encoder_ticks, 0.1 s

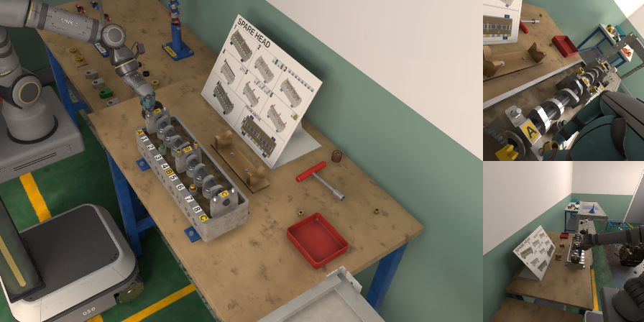R joints -20 -12 -47 125 -52 51 82, 340 -248 172, 0 0 -100, 17 -99 0, 2, tips 13 28 105, 13 49 106, 5 38 53. Torso joints 485. Base. Camera -59 -1310 1101, 39 58 -72, 84 -55 2
1815,1909,1517,3471,1460,2628,2985,2,13,28,105,13,49,106,5,38,53,485,0,0,2048

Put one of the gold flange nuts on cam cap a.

1816,1918,1514,3478,1459,2613,2992,0,14,41,101,15,35,101,5,38,53,485,0,0,2048
